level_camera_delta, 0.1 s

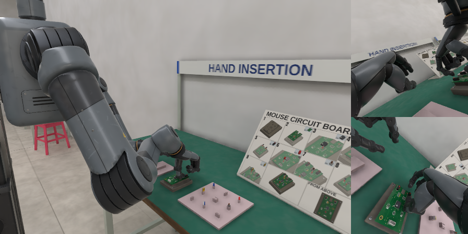R 45 431 799, 4 100 3, 76 -5 64, 14, tips 17 25 108, 26 67 109, 6 44 75, -13 40 67. L -6 374 928, 88 47 -5, -47 88 -11, 26, tips 17 -26 124, 25 -68 125, 6 -68 124, -13 -41 66. Base. Camera 460, 0 24 97, 100 0 0

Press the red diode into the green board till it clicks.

R500500500500500500499t500500499i500500500m500500500r500500500 L500500500t500500500i500500500m500500500r500500500 B500500500
